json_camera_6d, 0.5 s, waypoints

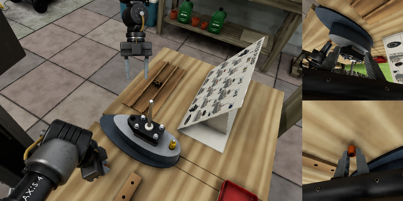R -155 221 630, 24 52 82, -38 -73 57, 16. L -52 -91 701, 2 98 21, 99 -4 10, 54. Base. Camera 1468, 5 -63 -77
{"right": {"position": [-0.155, 0.221, 0.630], "rotation": [-0.895, 0.445, -0.020, -0.377, -0.731, 0.568], "gripper": 0.016}, "left": {"position": [-0.052, -0.091, 0.701], "rotation": [-0.104, -0.205, 0.973, 0.994, -0.041, 0.098], "gripper": 0.054}, "base": [0.000, 0.000, 0.000]}

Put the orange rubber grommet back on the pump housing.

{"right": {"position": [-0.142, 0.164, 0.584], "rotation": [-0.895, 0.445, -0.022, -0.377, -0.731, 0.569], "gripper": 0.000}, "left": {"position": [-0.052, -0.091, 0.701], "rotation": [-0.104, -0.205, 0.973, 0.994, -0.041, 0.098], "gripper": 0.054}, "base": [0.000, 0.000, 0.000]}
